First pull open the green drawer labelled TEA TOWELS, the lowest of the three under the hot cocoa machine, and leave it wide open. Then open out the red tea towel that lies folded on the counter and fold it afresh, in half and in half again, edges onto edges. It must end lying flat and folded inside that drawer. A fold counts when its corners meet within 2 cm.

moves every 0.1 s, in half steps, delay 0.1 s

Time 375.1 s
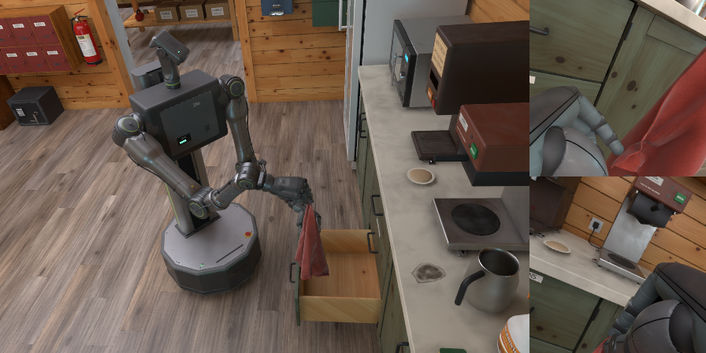C539 R514747518546588507587457476000t517550649i519566651m508553574r488551566l474550560e410766547 L515819537489554417401502515014t518467648i518421649m507448589r489452579l475453571e446809654

hold
hold
hold
hold
hold
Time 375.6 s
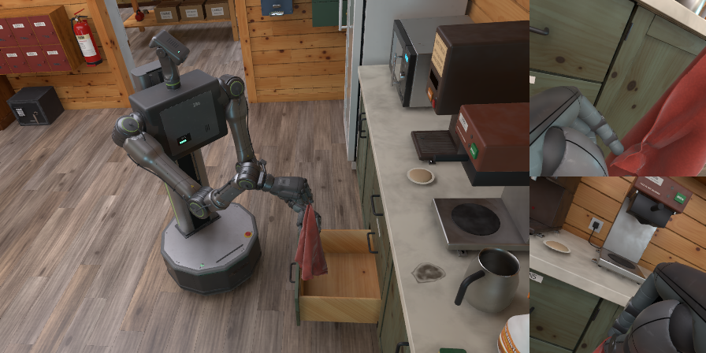C539 R514747518546588507587457476000t517550649i519566651m508553574r488551566l474550560e410766547 L515819537489554417401502515014t518467648i518421649m507448589r489452579l475453571e446809654

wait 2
L498498500
L499500496t500497501i500504500
L500500492t500496501i500505500
L502502487t500495500i500506500
L502502487t500494500i500506500
Lt500494500i501506500
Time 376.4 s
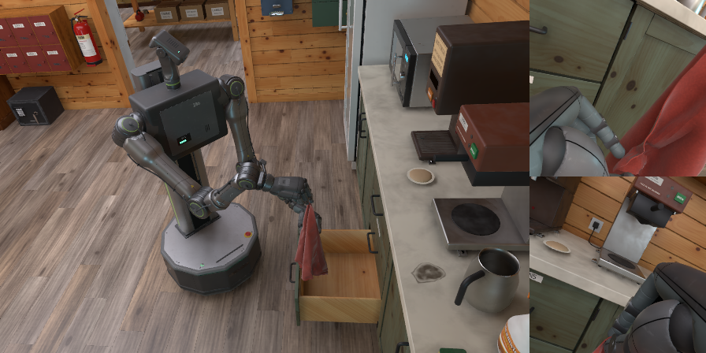C539 R514747518546588507587457476000t517550649i519566651m508553574r488551566l474550560e410766547 L516820536489554417401502515007t518463648i518427650m507448589r489452579l475453571e446809653

Lt500495500i501506500
Lt500495500i501506500
Lt500495500i500506500
Lt500495500i501506500
Lt500494500i501507499
